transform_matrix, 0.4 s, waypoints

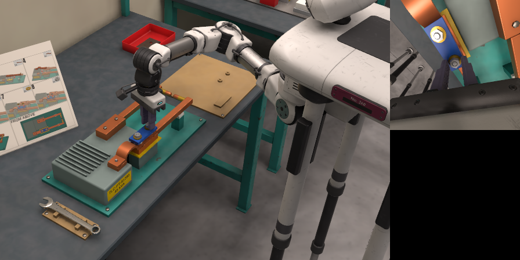R 582 276 991, 0 0 -100, 100 -10 0, 24. Base. Camera -383 1175 2044, 51 -59 -63, -73 -68 5
matrix: 0.095 0.995 -0.005 0.582 0.995 -0.095 0.002 0.276 0.001 -0.005 -1.000 0.991; gripper: 0.024
base: 0.000 0.000 0.000

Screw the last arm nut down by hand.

matrix: 0.074 0.997 -0.008 0.583 0.997 -0.074 -0.001 0.276 -0.001 -0.008 -1.000 0.991; gripper: 0.000
